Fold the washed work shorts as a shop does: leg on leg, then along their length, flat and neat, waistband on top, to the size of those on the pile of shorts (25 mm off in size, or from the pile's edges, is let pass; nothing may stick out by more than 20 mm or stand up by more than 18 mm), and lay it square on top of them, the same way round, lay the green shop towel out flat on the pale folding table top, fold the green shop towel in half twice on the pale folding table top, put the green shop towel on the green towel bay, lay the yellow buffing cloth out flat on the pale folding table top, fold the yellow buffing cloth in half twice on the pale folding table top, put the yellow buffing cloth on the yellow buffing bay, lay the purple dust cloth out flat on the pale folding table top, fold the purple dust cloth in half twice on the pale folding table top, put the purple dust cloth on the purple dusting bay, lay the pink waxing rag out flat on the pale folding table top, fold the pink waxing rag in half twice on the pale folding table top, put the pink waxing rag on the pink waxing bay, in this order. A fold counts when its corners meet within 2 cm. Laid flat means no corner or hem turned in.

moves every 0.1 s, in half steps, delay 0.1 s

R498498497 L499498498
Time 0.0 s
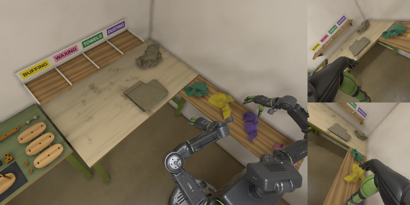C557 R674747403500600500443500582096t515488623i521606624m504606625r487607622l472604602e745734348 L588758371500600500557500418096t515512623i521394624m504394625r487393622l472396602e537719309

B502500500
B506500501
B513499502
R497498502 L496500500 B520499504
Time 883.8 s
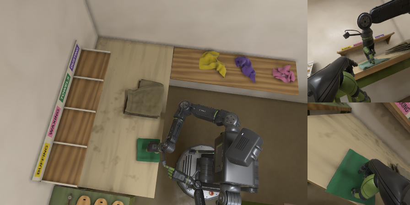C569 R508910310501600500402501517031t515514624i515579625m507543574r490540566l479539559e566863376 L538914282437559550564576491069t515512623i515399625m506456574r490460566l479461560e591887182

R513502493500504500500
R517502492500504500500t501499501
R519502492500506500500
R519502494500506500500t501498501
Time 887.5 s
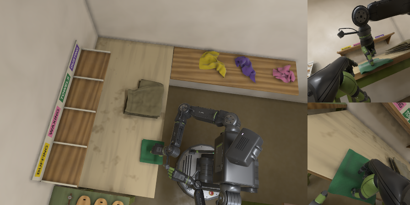C569 R516910305500600500404500528031t515515625i515578626m507543574r490540566l479539559e565866372 L538914282437559550564576491069t515512623i515399625m506456574r490460566l479461560e591887182

hold
hold
hold
Ri500499500
hold
hold
hold
hold
hold
Ri500498501
hold
hold
Ri500499500
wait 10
Ri501499499
hold
hold
hold
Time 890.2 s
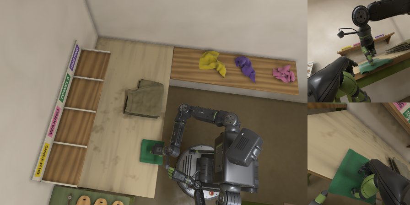C569 R516910306500600500404500528031t515515625i515579625m507543574r490540566l479539559e565867372 L538914282437559550564576491069t515512623i515399625m506456574r490460566l479461560e591887182

hold
R502502502
R504502502
R510502501500502500500i500499501
R514502499500504500500
R512504499
R508504501i500497500
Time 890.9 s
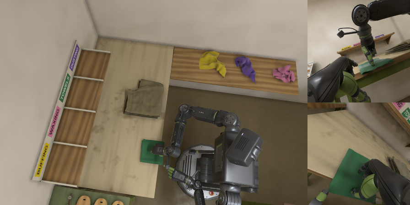C569 R517910305500600499404500529032t515515625i515581626m507543574r490540566l479539559e566867371 L538914282437559550564576491069t515512623i515399625m506456574r490460566l479461560e591887182

Rt500504500i500496500
Rt501508499i501492499m500500498r500500498l500501499
Rt501512498i501487498m500500497r500500497l501500497
Rt501508499i501490499m500500497r500500497l501500497
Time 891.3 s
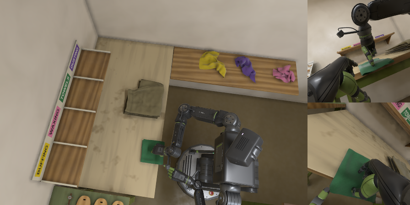C569 R517910305499600500404500529025t515520624i515578625m507543573r490540565l479539559e566867371 L538914282437559550564576491069t515512623i515399625m506456574r490460566l479461560e591887182

Rt500504500m500500497r500500497l501500497
R504502502500500498500i500498500m500500497r500500497
Rt499500500i500499500m500500497l500501498
Rr500501499
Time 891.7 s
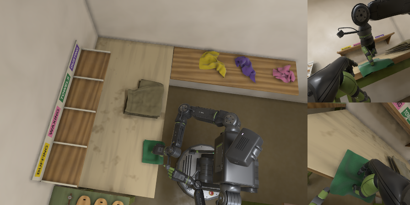C569 R517910305500600500404500529017t516525624i516572625m507543569r490540562l479539555e566867371 L538914282437559550564576491069t515512623i515399625m506456574r490460566l479461560e591887182

Rm500501500r500501500l500501500
Rt500499500m500500502r500501501l500500502
Ri500500501r500500502 Lt500494501i500502500
R506488505500498502500t500496501i499503501m500500502 Lt500484501i500511500
R509472509499496508500t500489501i499509501m500500503r500500502l500500502
R511458513498494516500t500484500i500514500m500500504r500500502 Lt500490500i500507499
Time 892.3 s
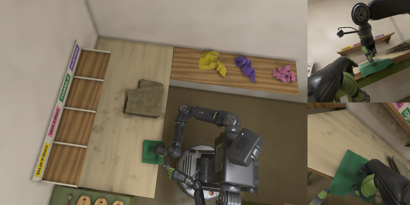C569 R518910306499600500404500529020t515523624i515573625m507544570r490541562l479540556e566867372 L538914282437559550564576491060t515505624i515404627m506456574r490460566l479461560e591887182

R515454516498492522500t500486500i500512500r500500502l500500502 Lt500496500i500502499
R522468520497492526500r500500502 Lt500495500i500503500
R530488523495492528500 Lt500499500i500502500
R538502524493490529500r500499501l500499501e543508553
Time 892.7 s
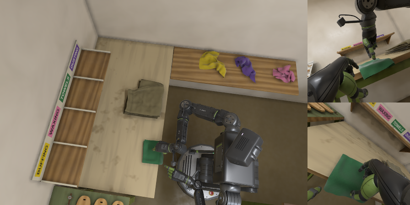C569 R520902309484599498404485524043t515507624i515587626m507543574r490541565l479540558e569866379 L538914282437559550564576491045t515494624i515412625m506456574r490460566l479461560e591887182

R546504525491490529500
R548504525491490527500
R546506525491492527500
R538506522493492529500
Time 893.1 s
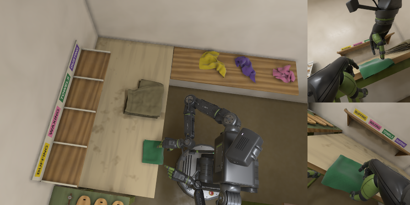C569 R528902314464593491408466518044t515506624i515588626m507543574r490540566l479539559e579868390 L538914282437559550564576491044t515494624i515412625m506456574r490460566l479461560e591886182

R530508521493490529500
R520510520493490529500e550500537 L498498502
R512514519493490529500 L493498505
R506522517493490529500 L485498513
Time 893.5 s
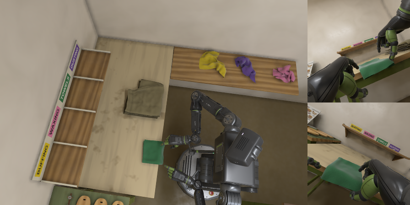C569 R534904318444581482417446514044t515506624i515588626m507543574r490540566l479539559e594870400 L537914283437559550564576491044t515494624i515413625m506456574r490460566l479461560e590887182

R505532515495488528500 L478498518500500502500
R503536512495488526500 L474498521
R501538510495490526500 L472500523
R501534508496494520500 L476500522
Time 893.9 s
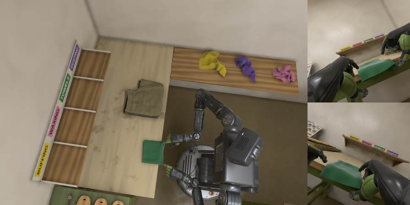C569 R534910321432569475427432510044t515506624i515588626m507543574r490540566l479539559e600871402 L533914286436558550563577491044t515494624i515413625m506456574r490460566l479461560e588889185

R502528504498494516500 L480498516
R502516502499496510500 L489498509
Le490496501
hold
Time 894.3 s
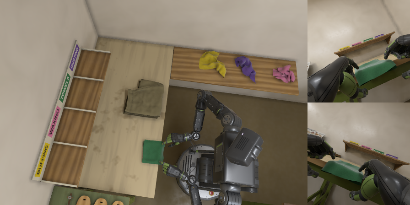C569 R534916322426560470436424509044t515506624i515588626m507543574r490540566l479539559e603874401 L529914290436559550563577491044t515494624i515413625m506456574r490460566l479461560e586890189

L500498498
hold
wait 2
R500496498
hold
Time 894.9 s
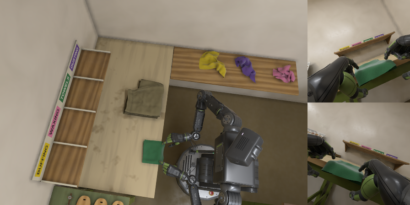C569 R534916322426560470436424509044t515506624i515588626m507543574r490540566l479539559e603874401 L529914290436559550563577491044t515494624i515413625m506456574r490460566l479461560e585890189

hold
hold
R492500499e490496499 L496502502
R484502500 L488504503
R474502501 L477506506
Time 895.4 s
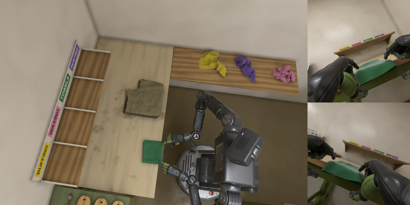C569 R534915322425560470436424509044t515506624i515588626m507543574r490540566l479539559e602874401 L529915290436559550563577491044t515494624i515413625m506456574r490460566l479461560e585890189

R468500503500500502500 L473508507
R466498503 L469506509500502500500
R466498503 L467500509
R466498503 L467496507
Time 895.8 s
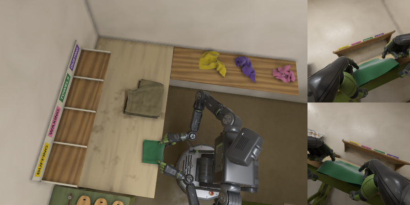C569 R527916323425559470436423509044t515506624i515588626m507543574r490540566l479539559e599874400 L523916291437559550563577490044t515494624i515413625m506456574r490460566l479461560e582890191

R465496505e480494496 L469494505
R474496503 L476496504
R484496500 L482498500
R492496499 L490498499
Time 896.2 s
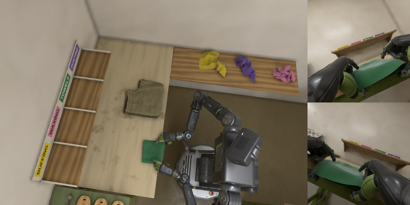C569 R520916323425559470436423509044t515506624i515588626m507543574r490540566l479539559e596873399 L516916293437559551563577490044t515494624i515413625m506456574r490460566l479461560e579890193

Lr500499500
hold
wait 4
R504500498
hold
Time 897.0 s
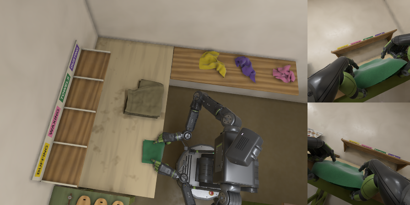C569 R519915323425559470436423509044t515506624i515588626m507543574r490540566l479539559e595873399 L515916293437559551563577490045t515494624i515413625m506456574r490459566l479461560e579890194

hold
R500498500 Lr500501501
hold
R504496500 L504496496
R508492501498500502500 L507494495502500498500
R512490501 L509490493
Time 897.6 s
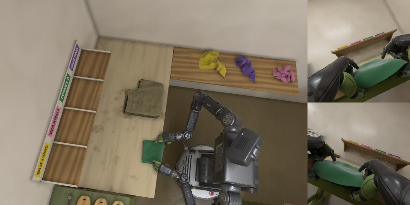C569 R519915323425559470436423509044t515506624i515588626m507544574r490540566l479539559e596873399 L515916292437559551563577490045t515494624i515413625m506456574r490460567l479461560e579890193

R512486501 L511486493r500500499
R510482501 L513484495
R508480501 L511482495
R508480499 L508480497500498500500
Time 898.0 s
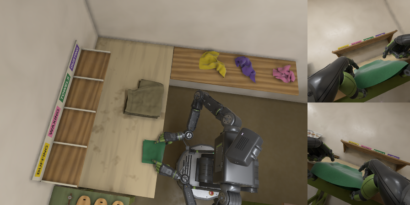C569 R521913324425558470437423510044t515506624i515588626m507544574r490540566l479539559e597872400 L517914291437559551564576491045t515494624i515413625m506456574r490460566l479461560e580889191

R508478499 L506478499e494492495
R508478499 L504478500
R506478499 L502480498
R502480498 L502480500
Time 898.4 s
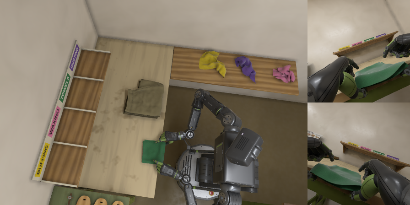C569 R523909324425558470437423510044t515506624i515588626m507544574r490540566l479539559e598870402 L518909291437559550564576491045t515494624i515413625m506456574r490460566l479461560e579888190

R500480500 L502480500
R500484502 L500484500
R500488502 L498488500
Re494492501
